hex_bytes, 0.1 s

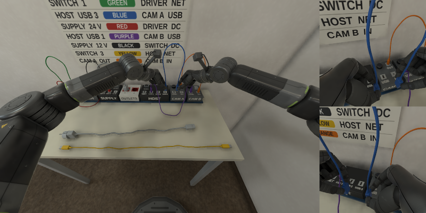R 102 320 476, -60 80 4, 3 -3 100, 4, tips 15 33 124, 16 60 125, 7 45 63, -10 43 56, -22 41 51. L 24 317 478, 60 80 0, 0 -1 -100, 5, tips 16 -32 124, 16 -59 125, 7 -45 63, -10 -43 56, -22 -42 51. Base. Head 0 35. Camera 466, 0 70 71, 100 0 0

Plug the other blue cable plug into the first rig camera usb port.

7ED8E782E800800800FFF8008008008008008008008008008008008008008008007F971E82980B7F87F3FFF800800800800800800800800800800800800800800800800800800800800
